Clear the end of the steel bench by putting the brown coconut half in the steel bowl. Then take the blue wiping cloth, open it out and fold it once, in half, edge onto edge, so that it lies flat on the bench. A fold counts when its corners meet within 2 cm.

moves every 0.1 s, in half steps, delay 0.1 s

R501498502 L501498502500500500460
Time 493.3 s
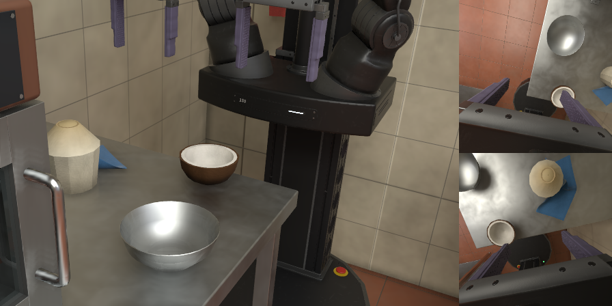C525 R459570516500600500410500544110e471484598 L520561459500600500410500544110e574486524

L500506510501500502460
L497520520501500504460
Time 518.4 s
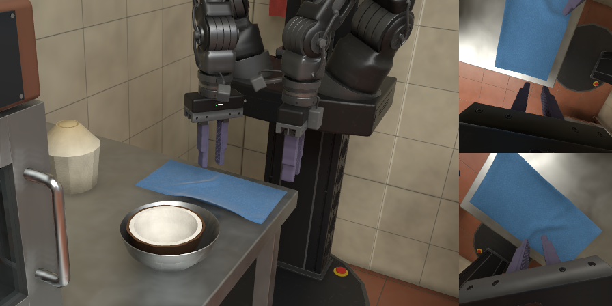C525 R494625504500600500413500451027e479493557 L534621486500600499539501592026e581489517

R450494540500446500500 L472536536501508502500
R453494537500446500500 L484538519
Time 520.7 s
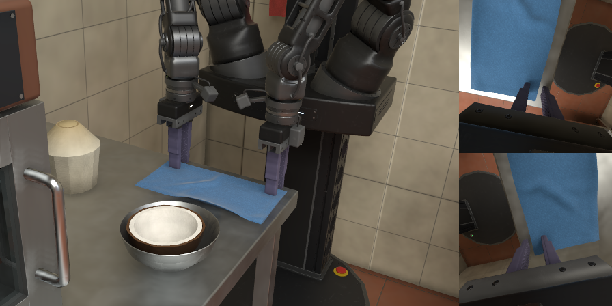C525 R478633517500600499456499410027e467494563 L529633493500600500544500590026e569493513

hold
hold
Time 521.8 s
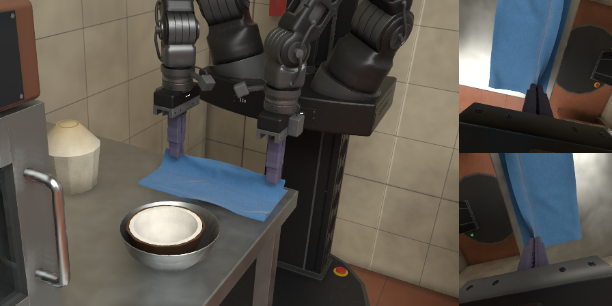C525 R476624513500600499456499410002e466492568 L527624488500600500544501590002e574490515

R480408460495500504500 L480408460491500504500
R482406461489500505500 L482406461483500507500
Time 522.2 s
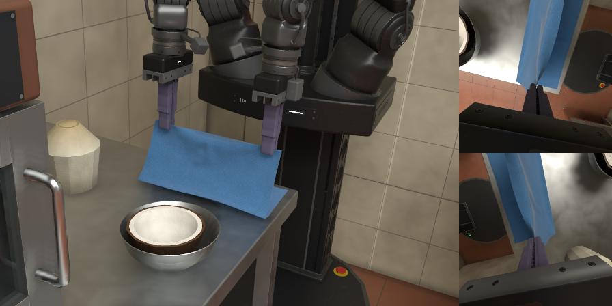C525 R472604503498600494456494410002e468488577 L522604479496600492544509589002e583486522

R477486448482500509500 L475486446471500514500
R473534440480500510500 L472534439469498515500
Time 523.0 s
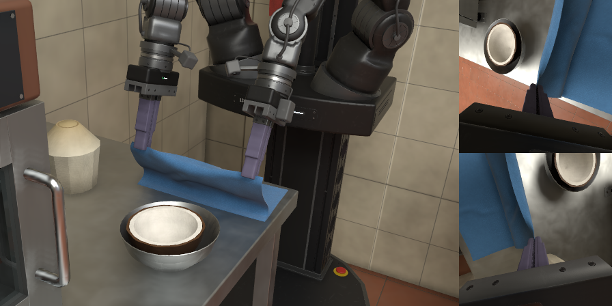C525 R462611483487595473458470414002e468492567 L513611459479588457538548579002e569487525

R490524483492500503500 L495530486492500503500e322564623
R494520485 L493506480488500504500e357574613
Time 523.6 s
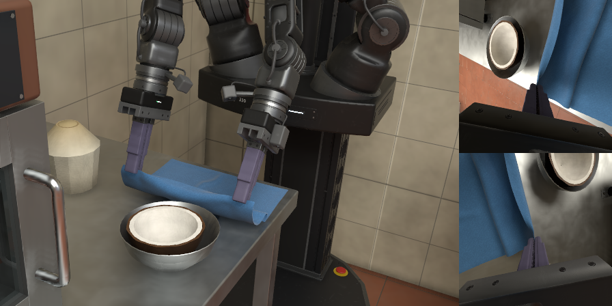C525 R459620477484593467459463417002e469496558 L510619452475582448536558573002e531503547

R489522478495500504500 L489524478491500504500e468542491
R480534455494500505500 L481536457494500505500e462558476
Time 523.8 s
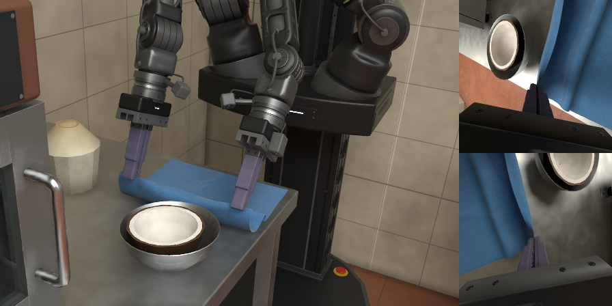C525 R458622475483592465459461417002e470497556 L509622450474579445535561571002e526509549

R474540445 L475540446494500505500e464566467
R477530455 L478530454e480544465
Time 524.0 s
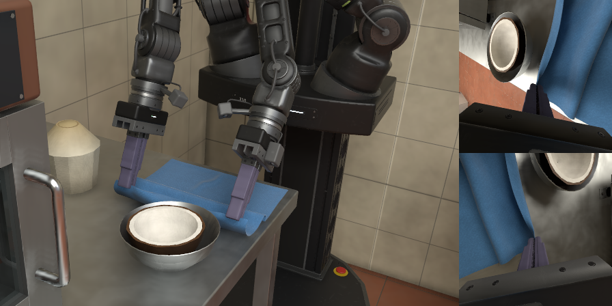C525 R456626470482591463460459418002e471500551 L507625446473577443534563570002e522515546

R486514471 L487516472
R495502486 L497504490
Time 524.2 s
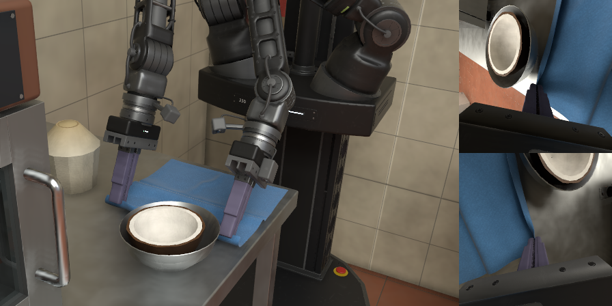C525 R453630465482591463460458418002e469505547 L504629440472576442533565569002e520520542

hold
hold
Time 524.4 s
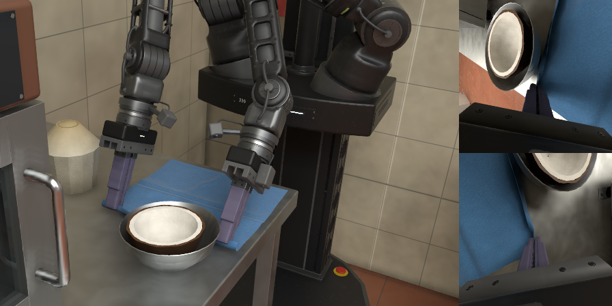C525 R452631463482591462460458418002e469506546 L503630439472576442533565569002e520521541

hold
R507484512 L507486512503500498500
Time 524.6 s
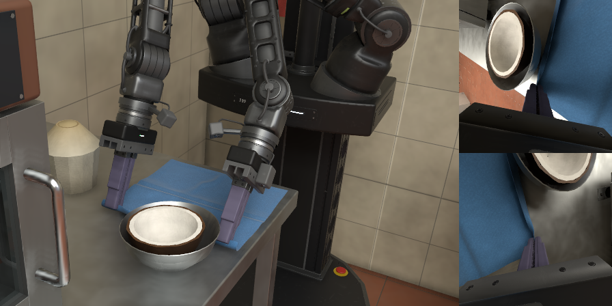C525 R452630463482591462460458418002e469506546 L503630439472576442533565569002e520521541

R513470525503498498500 L512470526506500495500
R521454542508498497500 L520452540509498496500
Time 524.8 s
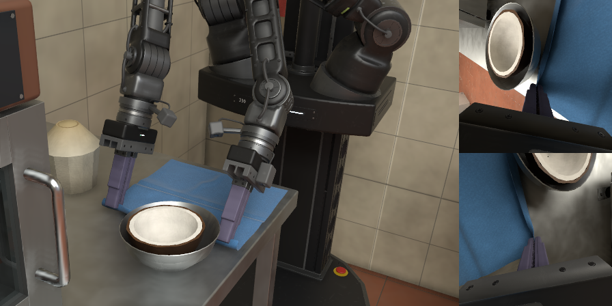C525 R453629464482591462460458419002e469505547 L504629440472577442534564569002e521518541

R524446549509498496500 L524448549514498495500
R522454543509500496500 L520458545515498494500e604404459
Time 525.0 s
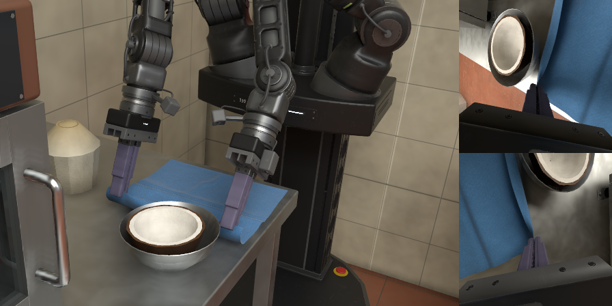C525 R454625468483592464461460417002e467501552 L505624444474579445534561571002e527510541

R515472531508500497500 L519482536514500492500e619426422
R512480523508500497500 L512484523511500495500e645442393
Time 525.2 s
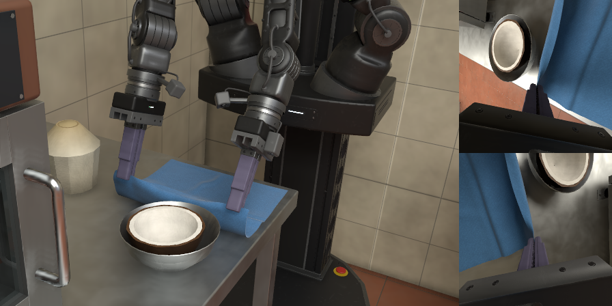C525 R457619473484593467460463416002e466498557 L508619449476583449535556575002e537499538

R512480523506500495500 L510470517508500497500e638462408
R513478525505500496500 L511468519508500497500e606478442
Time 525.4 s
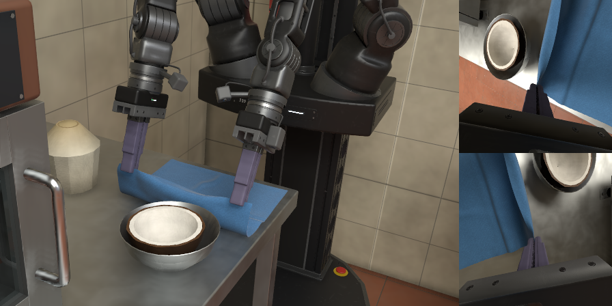C525 R458617475485594470460466415002e466497560 L509618452478585453536552577002e552493527

R516476533508500497500 L517474530511500495500
R524468549512500493500 L525470551520500490500
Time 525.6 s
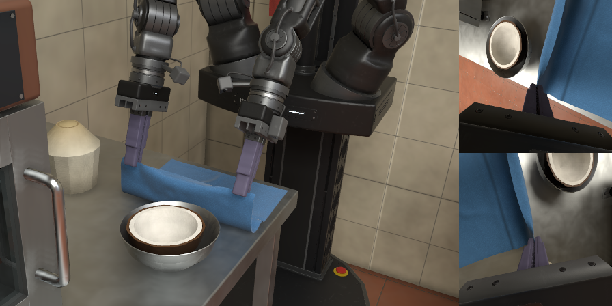C525 R459615478487595471459468414002e465495562 L510614454479587455537550579002e564490521

R530468567518500491500 L532470571529500486500
R536486576520500490500 L535488578532500486500
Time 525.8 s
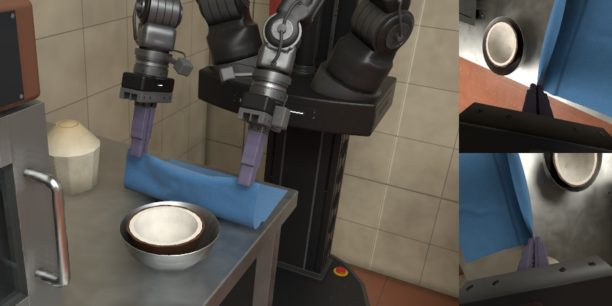C525 R462611483489596475459473413002e465493566 L512611458482590460538543582002e573489519

R537514577520500490500 L534516580532500486500
R536542576520498490500 L532544578534500485500
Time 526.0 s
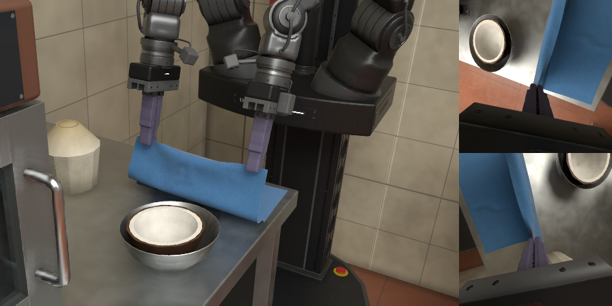C525 R465609491492598482458481411002e465491570 L516609467487595471540532586002e579488519

R533558572518500491500 L533560575531500485500
R530558565517500493500 L531560566526500488500
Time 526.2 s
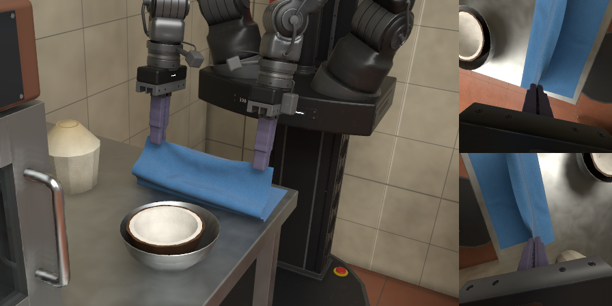C525 R469614500495599490458489410002e465492571 L520613476492598483542519589002e579489517

R526550555512500493500 L527552557521500492500
R519538543508500497500 L520540545514500495500
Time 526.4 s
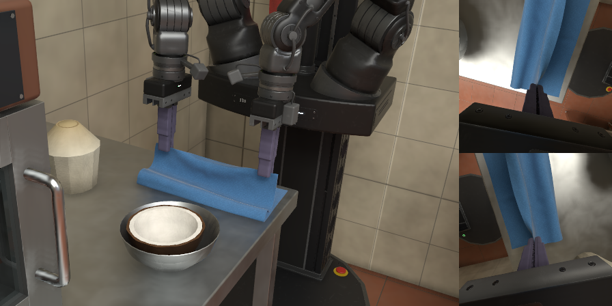C525 R472621507498600496458496410002e464493569 L523620483497600493543508590002e577491514

R514528532504500499500 L514530532508500497500
R515526527502500499500 L513526528
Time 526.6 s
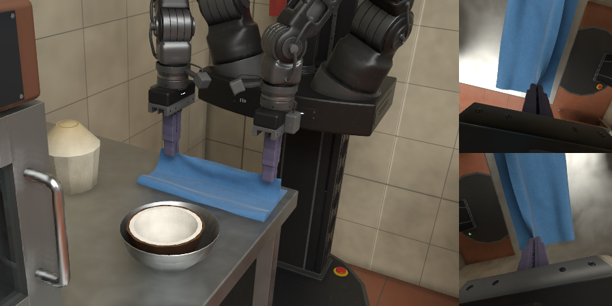C525 R474625511500600499457499410002e464494567 L525625488499600498543502590002e576492512

R513524525 L513524525
R512522523 L512524523
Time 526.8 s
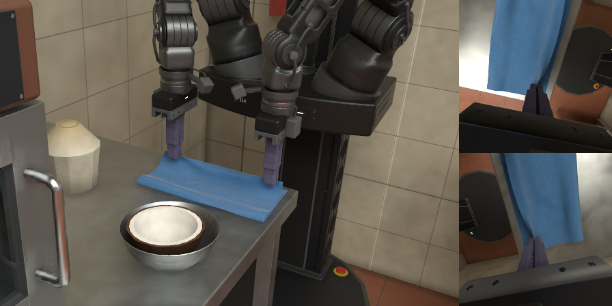C525 R476628514500600500457500410002e464494566 L527628491500600500543500590002e575493511

R510518520 L509520518
R505510511 L505508511
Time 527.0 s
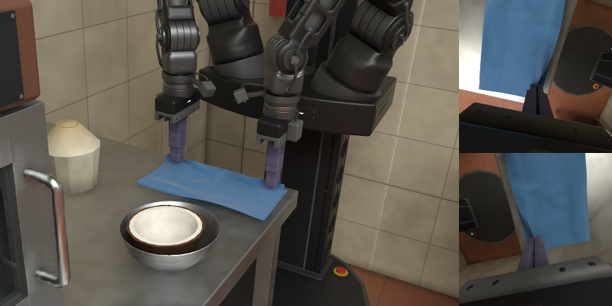C525 R477631517500600500457500410002e464494565 L528631493500600500543500590002e573493511

hold
hold
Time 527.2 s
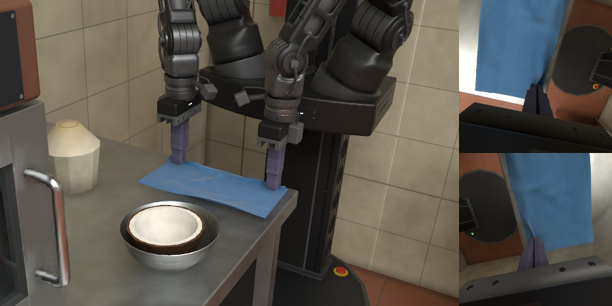C525 R478632518500600500457500410002e465495565 L528632494500600500543500590002e572493511

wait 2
L500500500
hold
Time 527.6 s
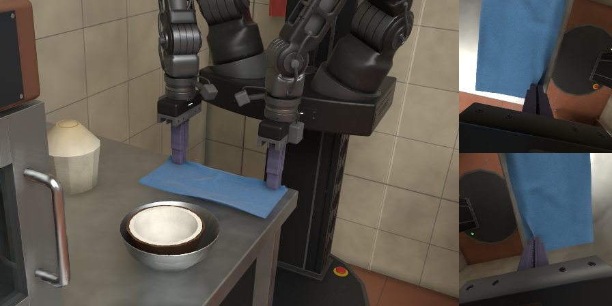C525 R478632518500600500457500410002e465495565 L528632494500600500543500590002e573493511

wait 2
R501498502500500500518 L501500502500500500518
hold
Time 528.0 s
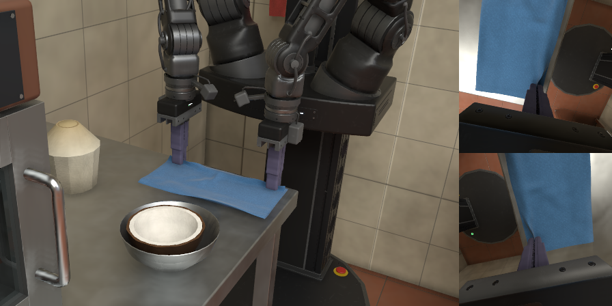C525 R478632518500600500457500410002e464495565 L528632494500600500543500590002e572494511

hold
hold
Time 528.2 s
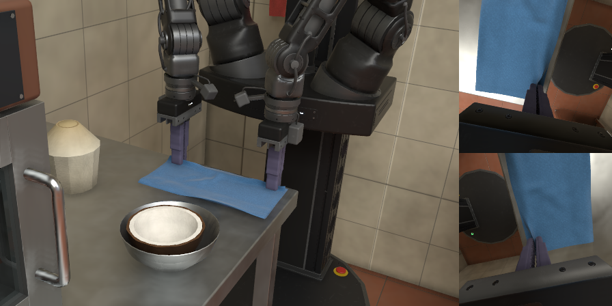C525 R478632518500600500457500410011e465495565 L528632494500600500543500590002e572494511

hold
hold
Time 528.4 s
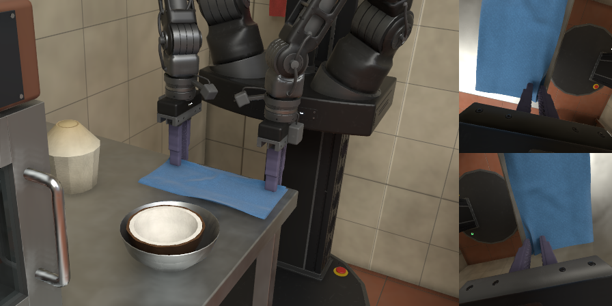C525 R478632518500600500457500410020e464495565 L528632494500600500543500590019e572494511

hold
hold
R501482502 L501480502
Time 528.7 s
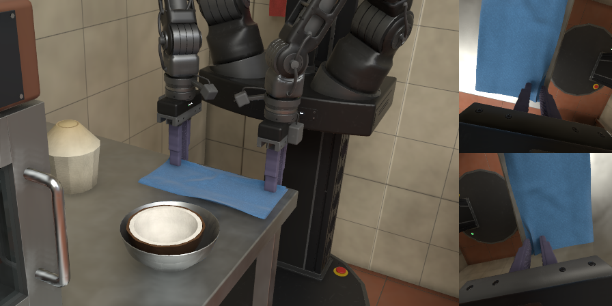C525 R478632518500600500457500410020e464495565 L528632494500600500543500590020e572494511

R500464503 L501462502
R498450511 L509450506
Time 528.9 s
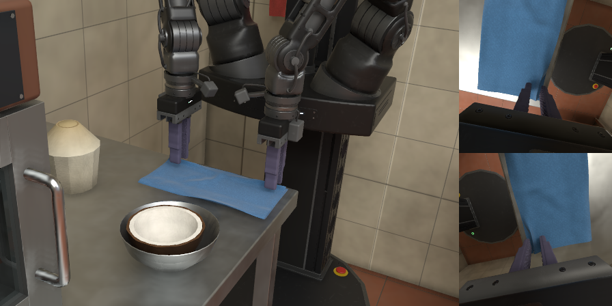C525 R478630518500600500457500409020e465494566 L528629494500600500543500590020e573493512

R495444521 L520444507
R489438535 L540438510
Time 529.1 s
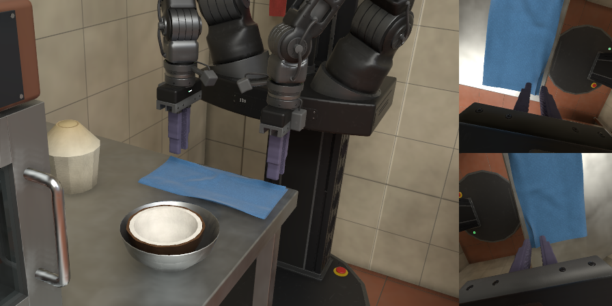C525 R477624519500600500457500410020e465491571 L530624495500600500543501590020e578490514

R484436549 L555436514
R483438555 L559438516
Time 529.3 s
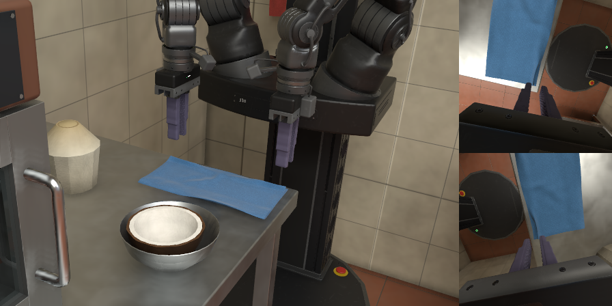C525 R475617524500600499457499410020e466488579 L535617496499600500543501590020e585487519

R485444551 L553444515
R487456539 L541458512
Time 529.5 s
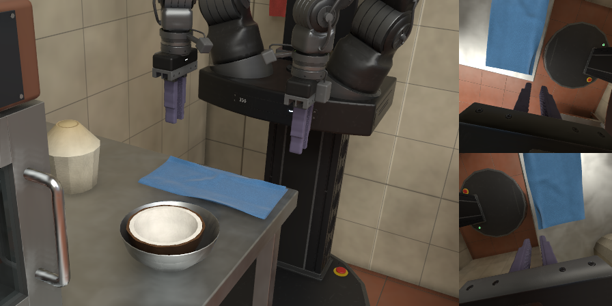C525 R474610530500600499457499410020e468485590 L541610498499600499543501590020e594485525

R492470526 L529472509
R495486514 L515486504
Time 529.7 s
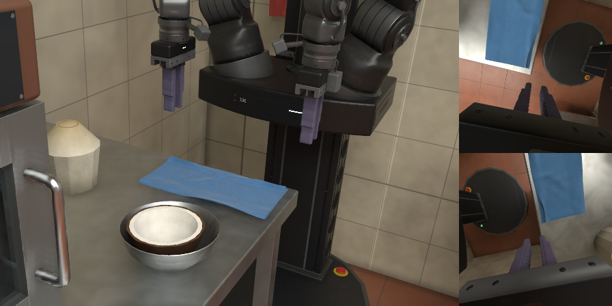C525 R472606534500600499457499409020e471484598 L545606499499600500543501590020e600484531

L506496501
hold
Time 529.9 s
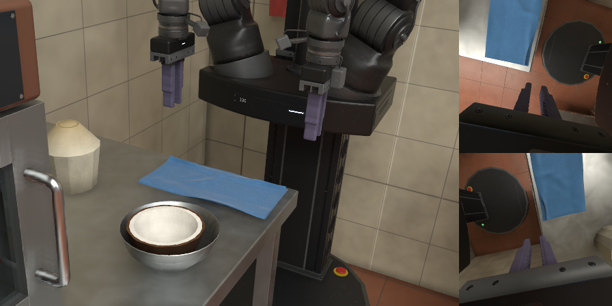C525 R472605535500600500457500410020e472484601 L546605499499600500543501590020e603483533

hold
hold
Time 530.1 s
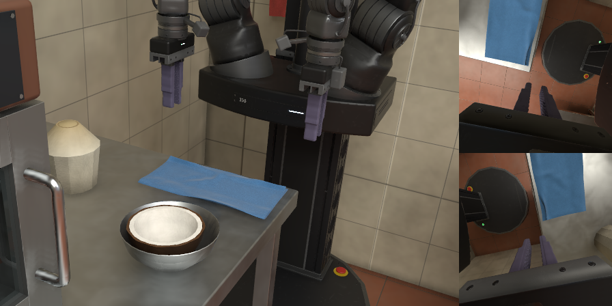C525 R472605535500600500457500410020e472484601 L546605499500600500543500590020e603483533

hold
hold
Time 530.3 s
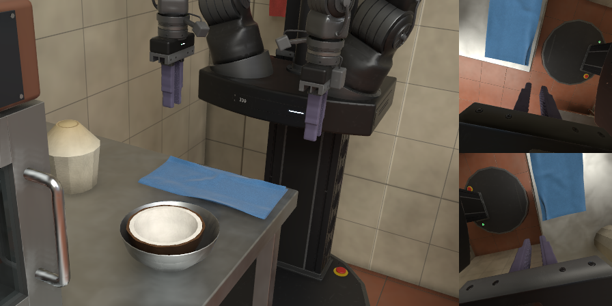C525 R472605535500600500457500410020e471484600 L546605499500600500543500590020e602483533

hold
hold
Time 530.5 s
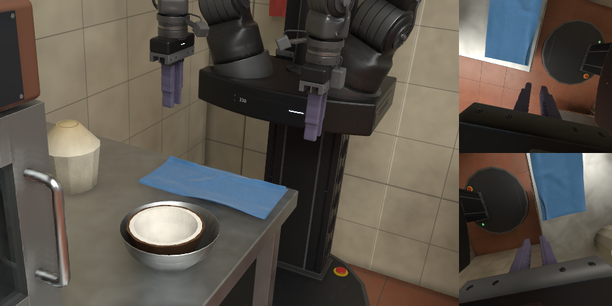C525 R472605534500600500457500410020e472484600 L546605499500600500543500590020e602483533

hold
hold
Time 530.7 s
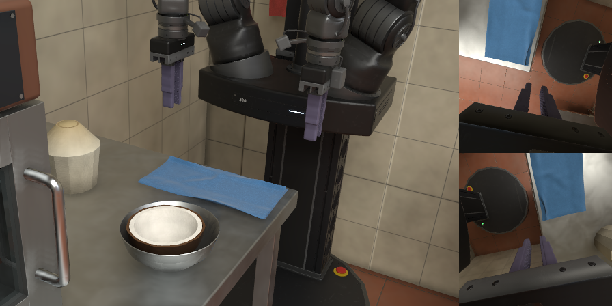C525 R472605534500600500457500410020e472484600 L546605499500600500543500590020e602483533

done
